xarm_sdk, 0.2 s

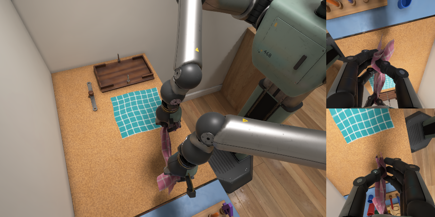R 563 -52 231, -4 -10 -99, -94 35 0, 0, tips 0 2 143, 23 17 145, 0 19 147, -23 11 145. L 630 131 232, 9 -11 -99, 93 -35 12, 0, tips 0 -3 141, 23 -14 145, 0 -21 146, -23 -6 145. Base. Camera 806 280 903, -33 -49 -81, -88 47 7
right.set_servo_cartesian([563.5, -51.7, 230.6, 179.9, -6.2, -110.6])
right.set_gripper_position(0)
right.move_thumb(0.0, 2.2, 142.8)
right.move_index(23.0, 16.7, 145.2)
right.move_middle(0.0, 19.2, 146.5)
right.move_ring(-23.0, 11.4, 144.7)
left.set_servo_cartesian([630.2, 131.5, 232.4, 173.2, 3.9, 69.2])
left.set_gripper_position(0)
left.move_thumb(0.0, -3.2, 141.3)
left.move_index(23.0, -13.6, 144.8)
left.move_middle(0.0, -20.9, 146.1)
left.move_ring(-23.0, -5.7, 144.9)
base.move(0.0, 0.0, 0.0)

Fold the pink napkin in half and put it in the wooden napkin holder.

right.set_servo_cartesian([561.5, -48.7, 234.4, 179.9, -6.7, -111.6])
right.move_thumb(0.0, 8.4, 139.0)
right.move_index(23.0, 16.4, 145.1)
right.move_middle(0.0, 11.3, 144.4)
right.move_ring(-23.0, 11.7, 144.8)
left.set_servo_cartesian([630.2, 133.3, 236.5, 173.1, 4.4, 68.1])
left.move_thumb(0.0, -6.6, 139.4)
left.move_index(23.0, -13.1, 144.7)
left.move_middle(0.0, -17.0, 145.1)
left.move_ring(-23.0, -4.3, 144.5)
base.move(-0.1, 0.0, 0.0)
